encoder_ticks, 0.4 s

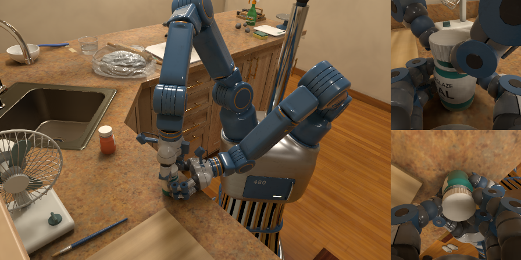R joints 53 8 37 111 -28 59 -172, 372 -359 96, 0 1 -100, -98 18 0, 29, tips 0 -26 115, 16 27 117, -16 25 117. L joints -40 64 9 111 -19 -56 75, 366 -353 42, 37 -92 -14, -93 -38 0, 41, tips 0 33 115, 16 -31 117, -15 -32 117. Torso joints 130. Camera 921 -297 641, -80 0 -60, -5 100 6
2651,2139,2468,3315,1732,2725,88,29,0,-26,115,16,27,117,-16,25,117,1593,2780,2149,3309,1837,1412,2904,41,0,33,115,16,-31,117,-15,-32,117,130

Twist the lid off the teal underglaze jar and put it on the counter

2830,2167,2673,3316,1685,2745,91,14,0,-5,103,8,8,107,-4,8,107,1594,2780,2149,3308,1836,1412,2905,27,0,10,104,14,-13,109,-14,-14,110,130
